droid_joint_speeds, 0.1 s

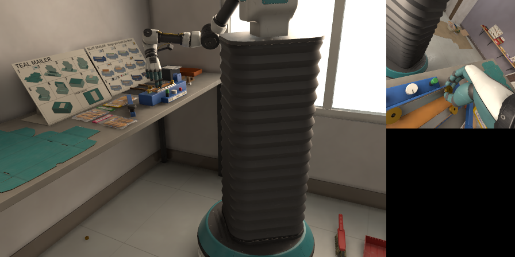R joints 21 31 75 66 -103 -96, 412 -353 873, 0 1 -100, -8 100 1, 15, tips 15 32 124, 24 61 125, 6 63 125, -10 43 56, -22 42 51. Torso joints 459. Base. Camera 395 1231 1277, -9 -92 -38, -99 11 -5

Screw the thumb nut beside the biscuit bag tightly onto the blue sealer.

[0.00, -0.01, 0.00, -0.01, 0.00, 0.00, 1.00, 0.000, 0.000, 0.000, 0.000, 0.000, 0.000, 0.000, 0.000, 0.000, 0.000, 0.000, 0.000, 0.000, 0.000, 0.000, 0.000, 0.000, 0.000, 0.00]
